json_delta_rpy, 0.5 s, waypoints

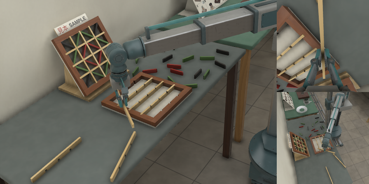R 750 -512 79, -1 -2 -100, 81 -58 0, 7. Camera 1592 309 910, -63 -54 -56, -61 79 -9

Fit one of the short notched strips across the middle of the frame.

{"arm": {"position": {"x": -136.1, "y": -13.6, "z": -7.1}, "rotation": {"roll": -1.1, "pitch": 0.9, "yaw": 31.7}, "grip": 0.00}}
